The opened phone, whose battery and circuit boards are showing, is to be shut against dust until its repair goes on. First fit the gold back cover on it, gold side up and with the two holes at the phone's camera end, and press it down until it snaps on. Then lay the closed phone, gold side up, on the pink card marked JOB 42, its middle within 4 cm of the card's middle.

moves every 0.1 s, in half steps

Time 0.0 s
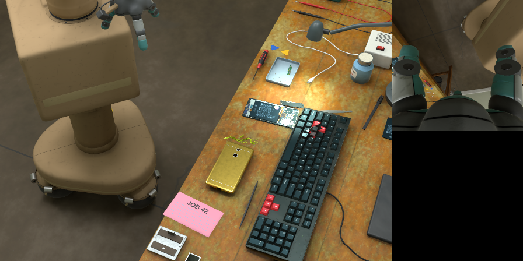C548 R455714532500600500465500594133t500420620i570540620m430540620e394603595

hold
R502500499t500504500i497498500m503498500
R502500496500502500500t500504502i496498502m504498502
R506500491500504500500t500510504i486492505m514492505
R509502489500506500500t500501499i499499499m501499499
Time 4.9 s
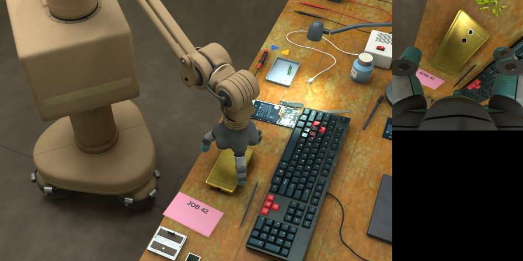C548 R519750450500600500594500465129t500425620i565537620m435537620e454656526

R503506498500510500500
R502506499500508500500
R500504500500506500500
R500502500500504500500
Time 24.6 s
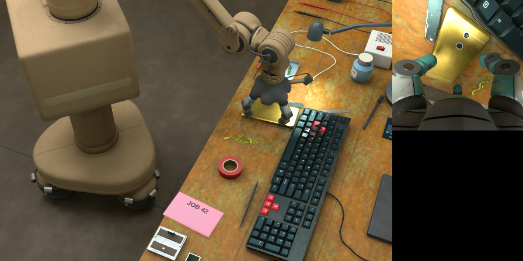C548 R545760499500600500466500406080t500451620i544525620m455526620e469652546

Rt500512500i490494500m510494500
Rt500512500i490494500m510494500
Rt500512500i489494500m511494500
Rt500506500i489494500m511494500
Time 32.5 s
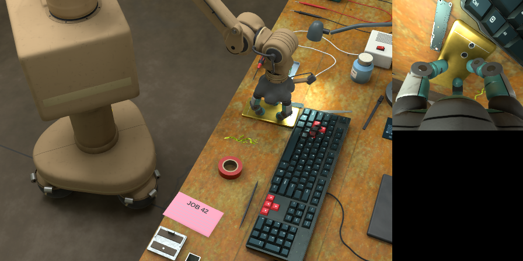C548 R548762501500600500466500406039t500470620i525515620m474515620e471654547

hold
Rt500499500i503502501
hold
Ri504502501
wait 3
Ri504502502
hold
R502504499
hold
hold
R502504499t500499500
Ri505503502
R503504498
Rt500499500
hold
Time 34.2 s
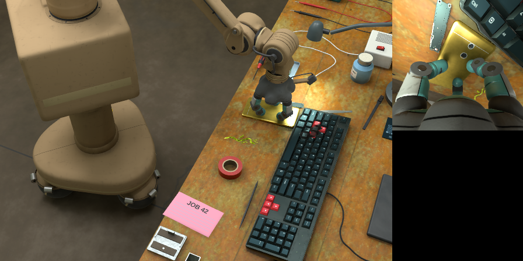C548 R548763501500600500466500406040t500469619i526515619m474515620e471655547

hold
hold
Ri506503502
hold
Rt500499501
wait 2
R502506499t500499501
R502510499i505503503
R502512499
hold
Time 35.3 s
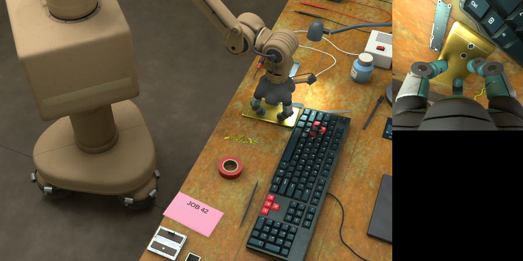C548 R548763501500600500466500406040t500470620i526515619m474515620e471655547

hold
R502514499
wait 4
R502516499
hold
R502514499
hold
hold
R502516499
hold
hold
R502514499
R502512499
R502510499t500499500
R502506499
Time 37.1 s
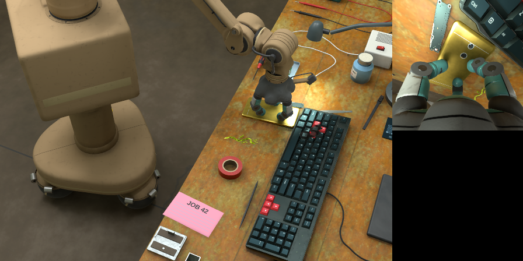C548 R548763501501600500466500406040t500470620i526515619m474515620e471655547

R502502499
R500498500
R500494500
R500492500t500501500
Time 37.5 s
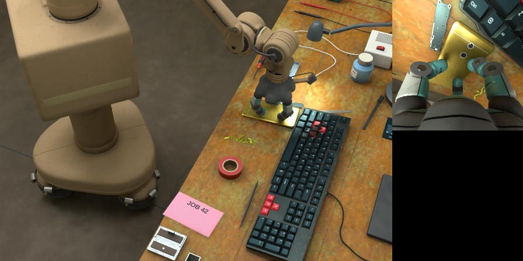C548 R548762501500600500466500406042t500469620i528516621m474515620e471654547

R500494500
R500494500i498499499
Ri496498498
hold
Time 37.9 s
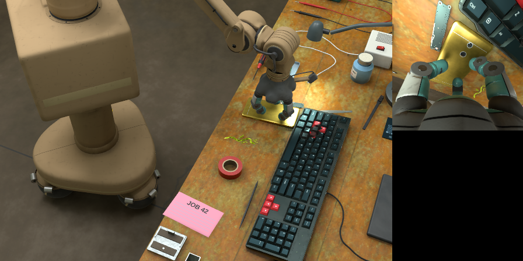C548 R548761501500600500466500406042t500470620i529517621m474515620e471654547

Ri497498498
hold
Rt500498500i500500499m498501500
Rt500495500i504502500m495503500
R497500499t500492500i507504500m493504500
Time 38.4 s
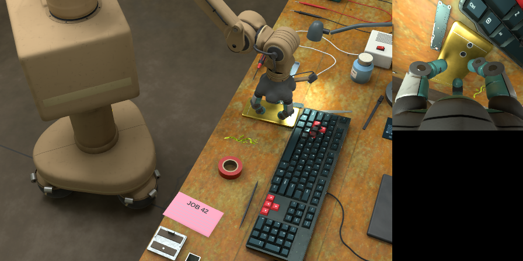C548 R548761501500600500466500406045t500467620i528516619m472516620e471654547

Rt500490500i509505500m491505500
Rt500488500i510506500m490506500
Rt500488500i511506500m489506500
Rt500488500i511507500m489507500
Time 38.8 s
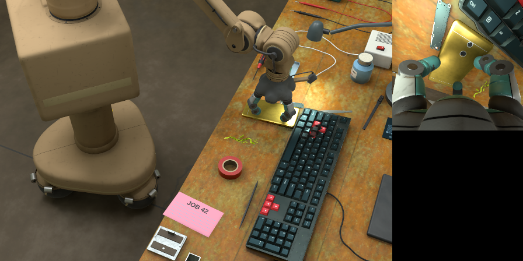C548 R548761501500600500466500406070t500454620i539522620m461522620e470654547

Rt500488500i511507500m489507500
Rt500488500i511507500m489507500
Rt500488500i511507500m489507500
Rt500488500i511507500m489507500
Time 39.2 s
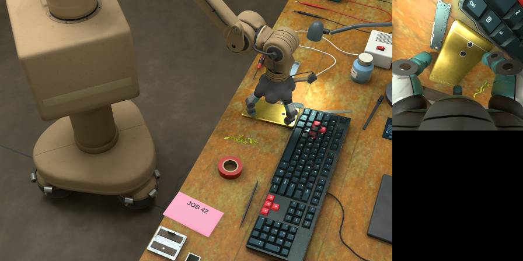C548 R548761501500600500466500406098t500439620i551530620m449530620e470654547

Rt500490500i510506500m490506500
hold
Rm497502499
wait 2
R499498498
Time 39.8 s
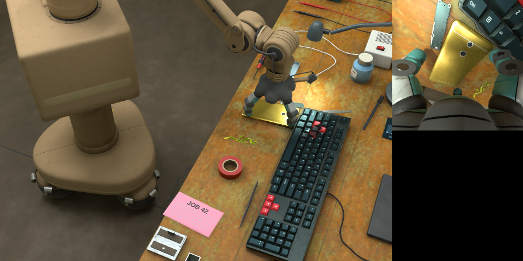C548 R548761501500600500466500406116t500432620i559534620m441534620e470654547

R498498497
R495498496
R495498496
R495496496
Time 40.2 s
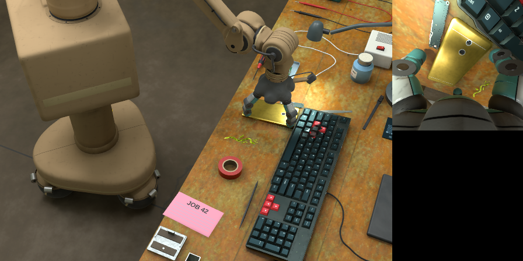C548 R547761500500600500466500406116t500432620i559534620m441534619e470653546

R495498496
R493498497
hold
R496498498
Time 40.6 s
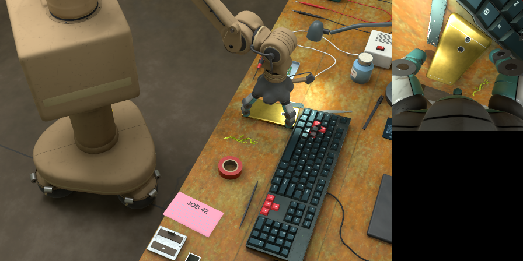C548 R546760499500600500466500406116t500432620i559534620m441534619e470653546

R496498498
R496498498
R496500498
hold
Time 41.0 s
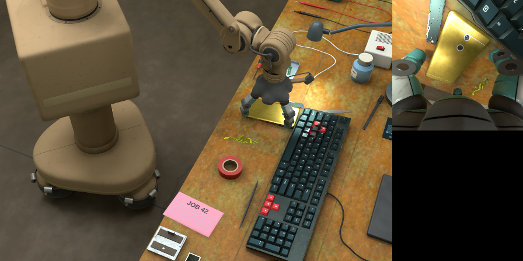C548 R546760499500600500466500406116t500431620i559534620m441534619e469652546

R497500499
R497500499
hold
hold
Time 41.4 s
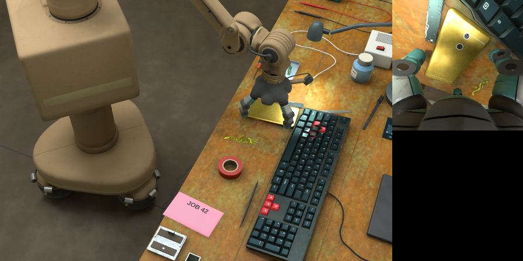C548 R545761499500600500466500406116t500431620i559534620m441534619e469652546

R500500500
hold
hold
R500500500
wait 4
R500502500
R500506500
R500508500
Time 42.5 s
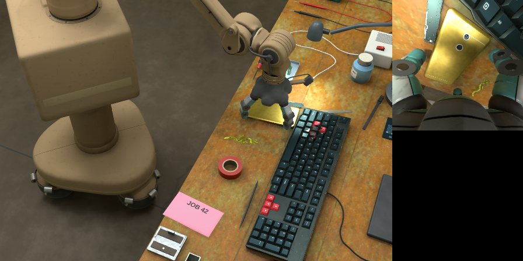C548 R545761499500600500466500406116t500431620i559534620m441534619e469653546

R498508501
R498508501
R500508500
R500508500
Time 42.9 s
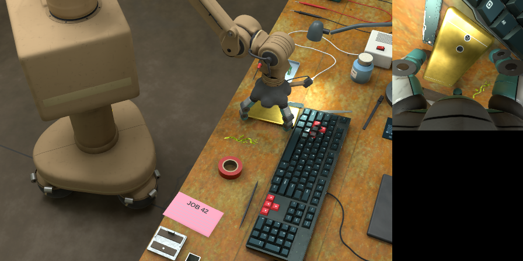C548 R545763499500600500466500406116t500431620i559534620m441534619e470654545

hold
R500502500
R500502500
hold
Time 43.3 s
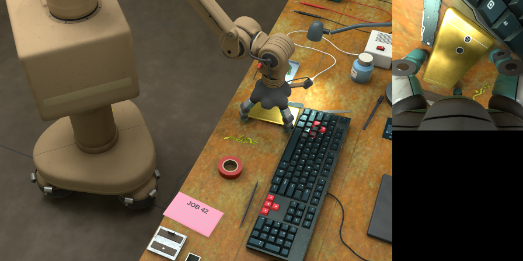C548 R545764499500600500466500406116t500431620i559534620m441534619e470655545

hold
R500500500
hold
R500502500
hold
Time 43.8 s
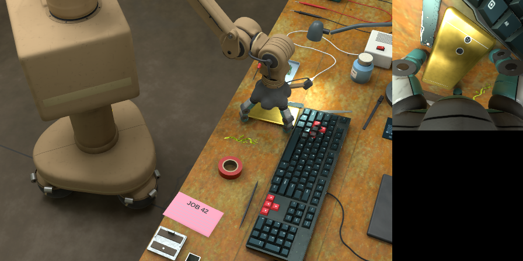C548 R545765499500600500466500406116t500431620i559534620m441534619e470655545

hold
R498500501
R498502501
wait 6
Ri500500499
hold
Rt500502500i498499500m502499500
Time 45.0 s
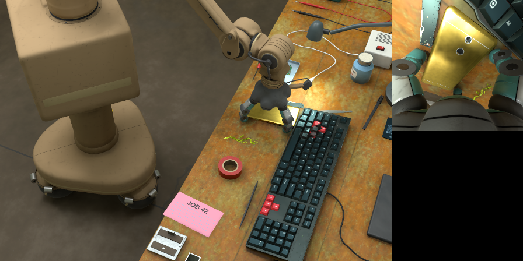C548 R545765499500600500466500406116t500432620i559534619m441534619e470655545

R500498500t500504500i496497500m505497500
Ri495497500
Rt500504500i495497500m505497500
Rt500504500i495497500m505497500
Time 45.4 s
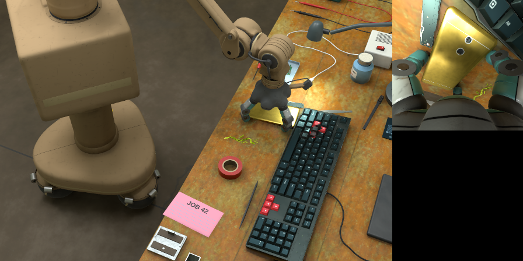C548 R545765499500600500466500406106t500435620i555532619m446531619e470655545

Rt500499500i495497500m505497500
Rt500499500i495497500m505497500
Ri495497500m505497500
Ri495497500m505497500
Ri495497500m505497500
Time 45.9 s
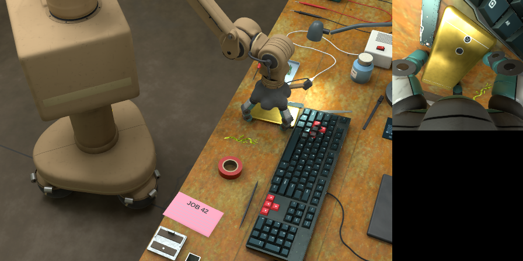C548 R545765499500600500466500406099t500434620i550529619m452528619e470655545

Ri495497500
R500500500i495497500m505497500
hold
Ri495497500
Rm504497500
Rt500501500
Ri496497500
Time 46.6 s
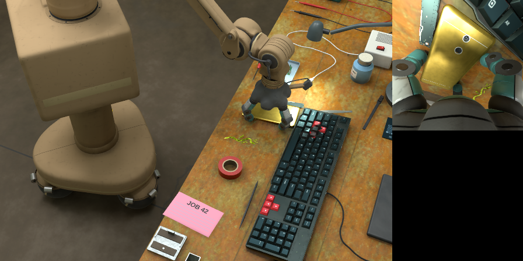C548 R545765499500600500466500406094t500433619i546527619m456526620e470655545

Rt500501500m504497500
Ri496497500
Rm504497500
Ri496497500
Rm504497500
hold
Ri496497500m505497500
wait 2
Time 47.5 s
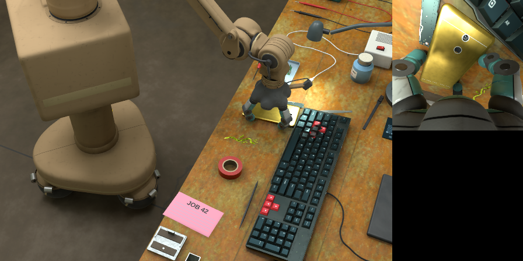C548 R545765499500600500466500406091t500432619i544525620m458524620e470655545

Ri496497500m505497500
hold
hold
Ri495497500
Rm506497499
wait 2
Ri495497499
Rm505497499
Rt500502501
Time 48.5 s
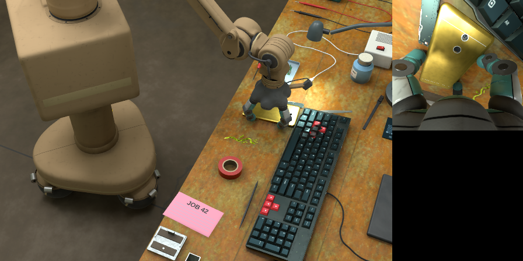C548 R545765499500600500466500406088t500431619i542524620m460523620e470655545

Ri495497500
hold
Rt500501501m505497500
Rt500501500i495497499m501500499
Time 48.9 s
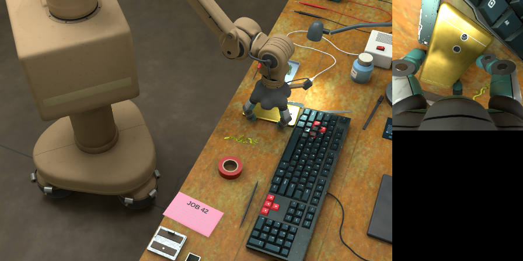C548 R545765499500600500466500406087t500430619i541524620m461522620e470655545

hold
Rt500501500i495497499
hold
Rm500500501
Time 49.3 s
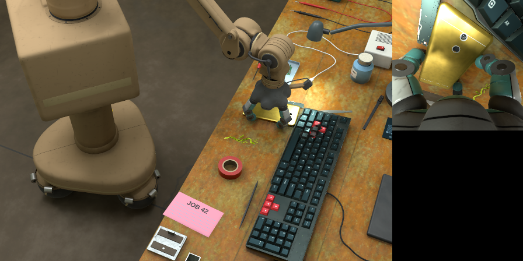C548 R545765499500600500466500406087t500429619i539523620m461523620e470655545

Ri495497500
hold
hold
Ri494497499m500500499
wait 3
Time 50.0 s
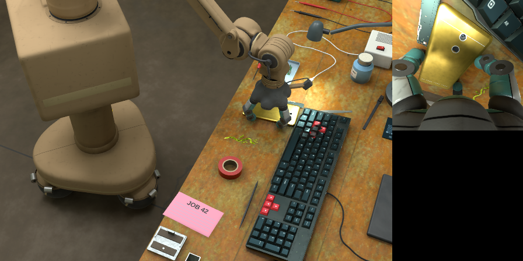C548 R545765499500600500466500406085t500430619i538522620m461522619e470655545

hold
hold
hold
Rt500504501i496498499m502499500
Rt500507501i493496497m505497499
hold
Ri493496498m505497499
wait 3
R500502500500502500500
hold
R498500501500504500500
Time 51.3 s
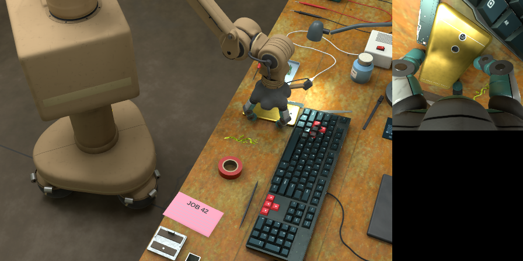C548 R545765499500600500465500406083t500430619i537521619m463521619e470655545

R498500501500504500500
R498500501500506500500
R499502498500506500500
R499502498500506500500
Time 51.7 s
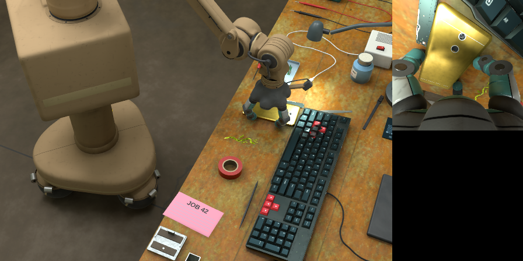C548 R545765499500600500462500407082t500430619i536521619m463521619e470655545

R499502498500506500500
hold
R500502500500504500500
hold
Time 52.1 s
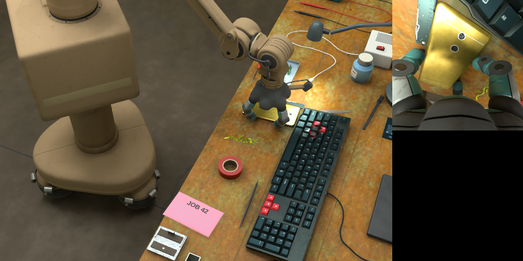C548 R545765499500600501460501408081t500430619i535520619m463521619e470655545

hold
hold
hold
R502502499
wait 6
R502500499
hold
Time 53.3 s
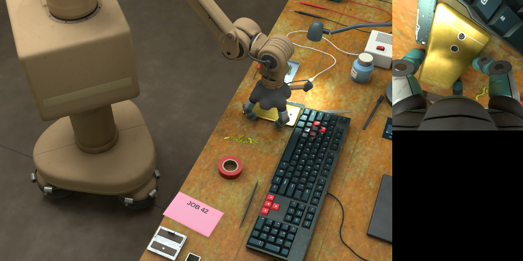C548 R545765498500600501459501409081t500430619i534520619m463521619e470655545

hold
R499498498
hold
hold
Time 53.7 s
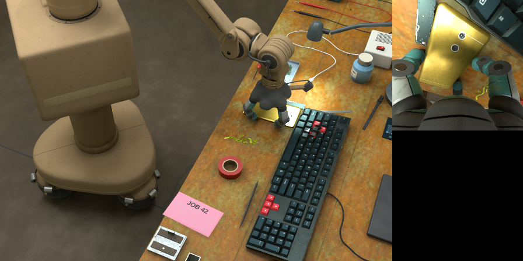C548 R545765498500600501459501409080t500430619i534520619m464521619e470655545

hold
hold
R501500502
hold
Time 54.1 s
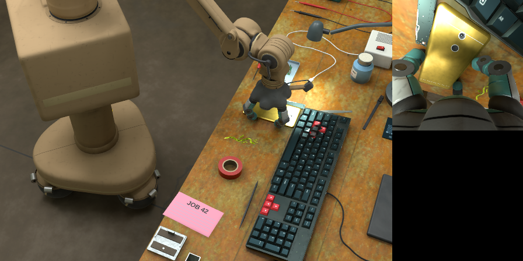C548 R545765498500600501459501409080t500430619i534520619m464521619e470655545

hold
hold
Rt500498500i502501500m498501500
Rt500499501
hold
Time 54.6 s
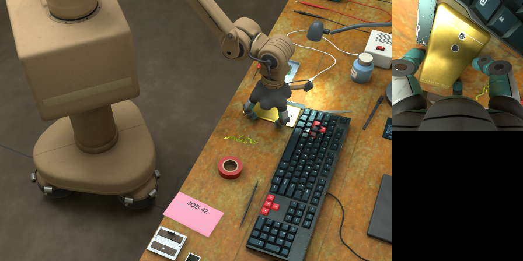C548 R545765498500600501459501409083t500428619i535520619m462522619e470655545

Rt500500501i502501500m498501500
Rt500498500i502501500m498501500
Rt500497499i502501500m498501500
Rt500496499i502501500m498501500
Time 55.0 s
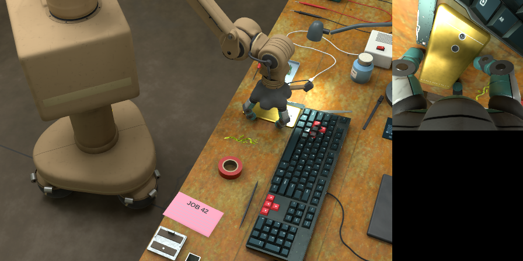C548 R545765498500600501459501409087t500426619i537521619m461523619e470655545

Rt500498499i503502500m497502500
Rt500500501
Rt500501501i503502501
hold
Rt500501500
hold
R499496498m500500501
R499494498
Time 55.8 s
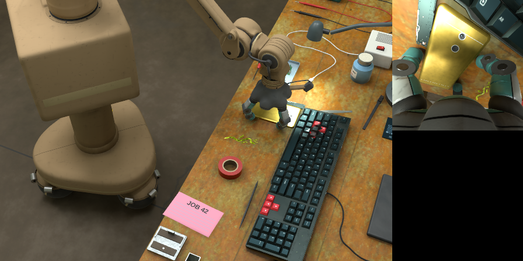C548 R545765498500600501459500409092t500426620i541523620m458524619e470655545

R500492500
R500490500
R500488500
R498488501
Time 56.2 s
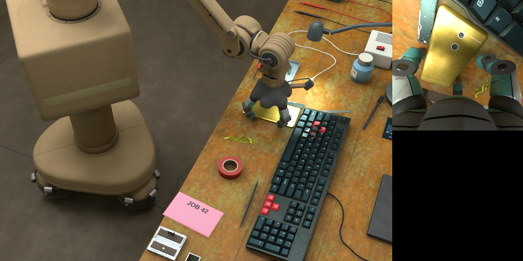C548 R545763498500600501459500409092t500426619i541523620m458524620e470654545

R498490501
R500494500
hold
hold
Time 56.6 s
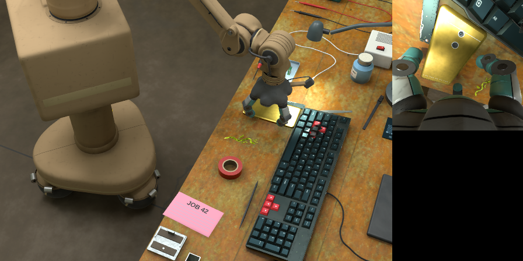C548 R545761498500600501459500409092t500426619i541523620m458524620e469653545

hold
Rt500504500i496498500m503498500
R501498502t500507500i493496500m506496500
Rt500510500i491495500m509495500
Rt500511500i490494500m510494500
Rt500511500m511494500
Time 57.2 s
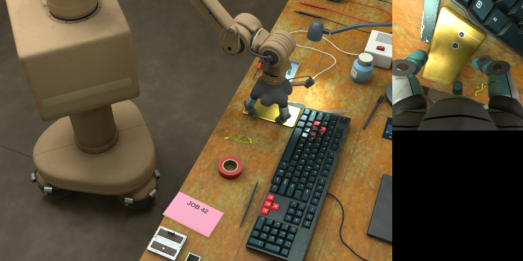C548 R545761498500600501459500409074t500436620i533519620m465520620e469653545

Rt500512500m505497500
Rt500512500i496498499m505497499
Rt500512500
Rt500512500m503498500
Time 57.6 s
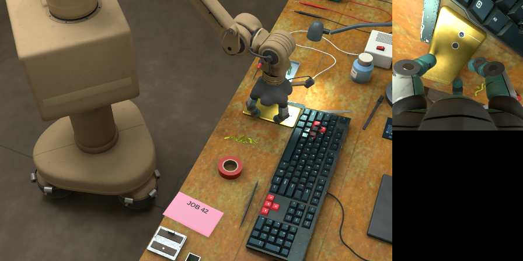C548 R545761498500600501459500409056t500450620i528516620m472516620e469653545

Rt500512500m502499500
Rt500512500
Rt500512500
Rt500501499i497498499m503498499
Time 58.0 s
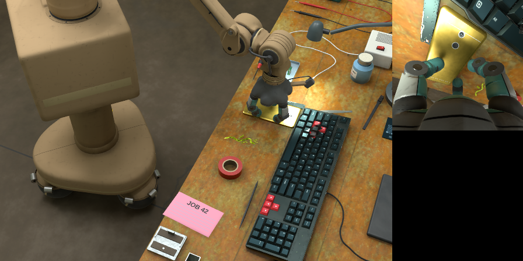C548 R545761498500600501459500409044t500464620i527516619m473515620e469653545

Rt500502498i494496497m506497497
Rt500503500i500500501m499500500
Rt500502500i501500500m501500500
Rt500504499i498499499m503498499
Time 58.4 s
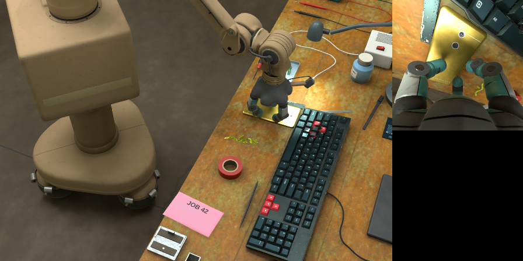C548 R545761498500600501459500409039t500467619i525514619m475514619e469653545

Rt500500501i501501501m498501501
Rt500499501i501501501m498501501
R501500504t500501500i498499500m501500500
R502500506t500502500i501501501m498501501
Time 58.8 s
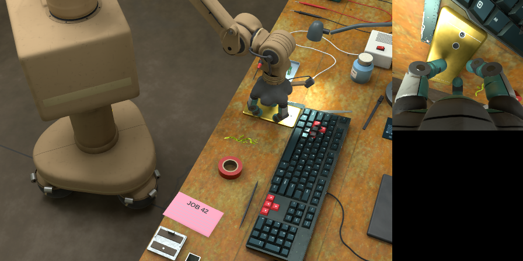C548 R546761499500600501459500409038t500468619i524514619m476514619e469653546

R503500508
R502498506
R503498508
R505498507
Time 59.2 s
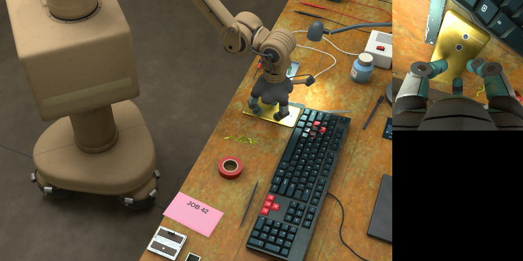C548 R546761500500600500459500409039t500469620i526515620m474515620e470653546

R506500508
R503500508
R503500508
R503500505
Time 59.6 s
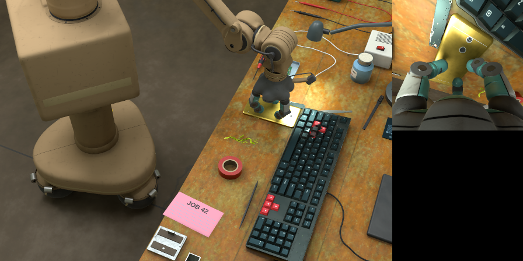C548 R547761502500600500459500409039t500469620i526515620m474515620e470653547

R503500505
R502500506
R502500506
R502502503
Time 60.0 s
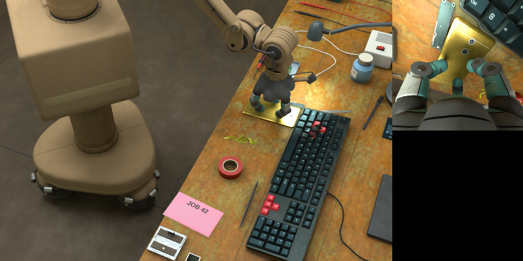C548 R548762503500600500459500409039t500469620i526515620m474515620e471653547

R501502502
R501502502
hold
R501502502
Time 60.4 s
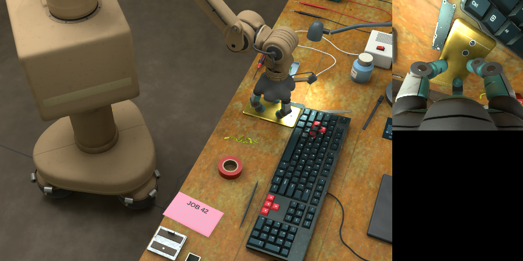C548 R548762503500600501459500409039t500469620i526515620m474515620e471654548

hold
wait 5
R500502500
hold
R500502500
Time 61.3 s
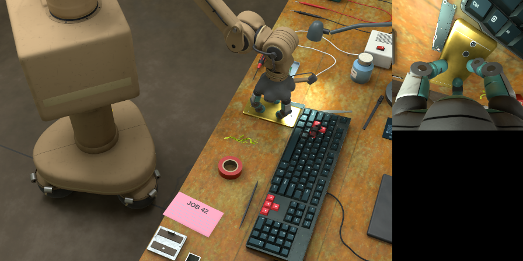C548 R548763503500600501459501409039t500470619i526515620m474515620e471654547

R500500500
hold
hold
hold
